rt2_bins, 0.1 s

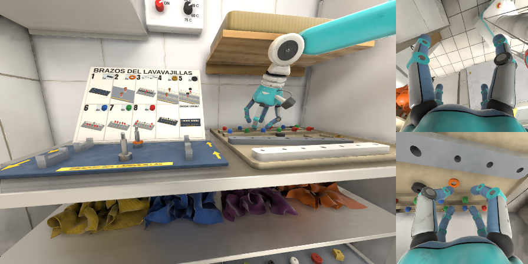R 411 -480 62, 35 -18 -92, 90 33 28, 46, tips 0 -30 123, 30 0 123, 0 30 123, -30 0 123. L 295 340 128, -1 0 -100, 0 -100 0, 126, tips 0 73 123, 73 0 123, 0 -73 123, -73 0 123. Base. Head -34 12. Camera 154 -53 123, 81 -55 -20, -56 -83 0

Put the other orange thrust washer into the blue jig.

0 128 122 126 129 131 128 163 128 128 128 128 128 128 128 128 128 128 128 128 128 128 128 128 128 128 0 128 128 128 128 128 128 128 128 128 128 128 128 128 128 128 128 128
